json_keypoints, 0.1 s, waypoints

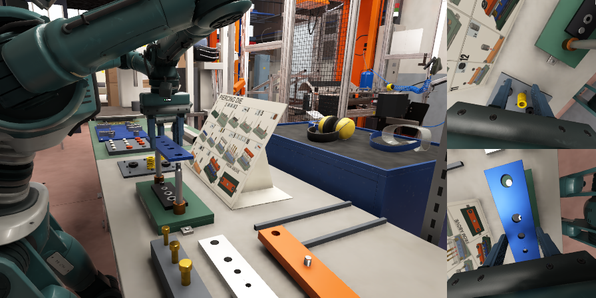R 306 -77 170, 0 0 -100, -100 0 0, 56. L 371 140 113, 0 0 -100, -96 -26 0, 39. Base. Camera 127 -758 337, 43 87 -25, 90 -44 1
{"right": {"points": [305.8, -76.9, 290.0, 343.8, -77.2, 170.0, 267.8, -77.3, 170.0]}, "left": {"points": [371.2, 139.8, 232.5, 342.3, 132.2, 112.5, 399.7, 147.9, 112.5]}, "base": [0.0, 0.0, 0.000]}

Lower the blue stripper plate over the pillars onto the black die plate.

{"right": {"points": [305.2, -76.1, 270.8, 336.0, -76.4, 150.8, 274.3, -76.5, 150.8]}, "left": {"points": [370.8, 138.5, 233.1, 342.4, 131.9, 112.9, 399.8, 147.6, 113.3]}, "base": [-0.2, -0.1, 0.000]}
